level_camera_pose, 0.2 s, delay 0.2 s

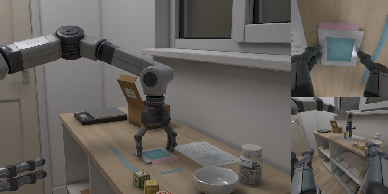R -263 236 572, 36 7 93, 93 -7 -35, 126, tips 0 -75 146, 12 74 147, -12 74 147. L 27 366 1016, 0 100 0, -91 0 -41, 91, tips 0 55 146, 12 -54 147, -12 -54 147. Camera 388, 0 19 98, 100 1 0
R434559393536507593593493465126t500500500i500500500m500500500 L507591504500600500409500459091t500500500i500500500m500500500

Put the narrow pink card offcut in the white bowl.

L507592504499600500409499459092t500499500i500501499m500499500
